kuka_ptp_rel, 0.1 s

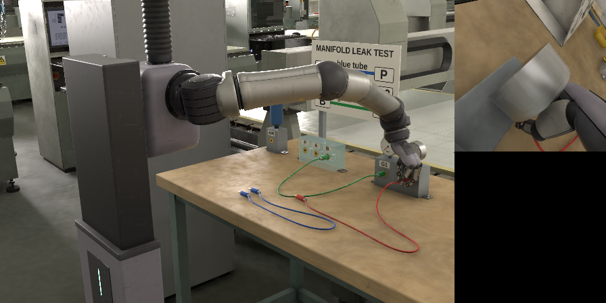R joints 101 35 44 56 101 69 -68, 595 -324 50, 4 29 -96, -3 -96 -29, 6, tips 11 29 104, 21 49 105, 6 47 105, -8 37 47. Torso joints 779. Base. Camera -618 -1169 569, 57 77 -29, 80 -60 -4

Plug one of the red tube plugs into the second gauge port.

PTP_REL {A1 -0.04, A2 -0.15, A3 0.05, A4 -0.20, A5 0.08, A6 0.11, A7 -0.07}
GRIP(0.0)
